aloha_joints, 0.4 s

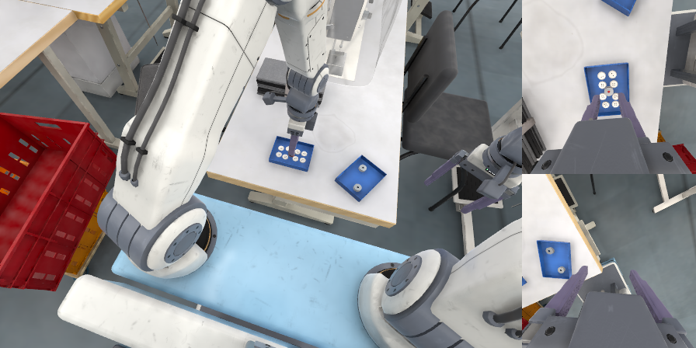R joints 26 19 133 0 27 6, 557 -318 133, 0 0 -100, -52 -85 0, 80. L joints -21 39 117 -1 23 -69, 639 50 54, 0 0 -100, -100 0 0, 34. Torso joints 680. Camera 222 19 642, 45 14 -88, 29 -96 0
[-0.363, 0.688, 2.048, -0.013, 0.405, -1.198, 0.42, 0.447, 0.337, 2.327, -0.002, 0.480, 0.102, 1.00, 0.680]

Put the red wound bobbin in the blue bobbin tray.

[-0.363, 0.773, 2.038, -0.016, 0.329, -1.199, 0.42, 0.446, 0.337, 2.327, -0.002, 0.480, 0.102, 1.00, 0.680]
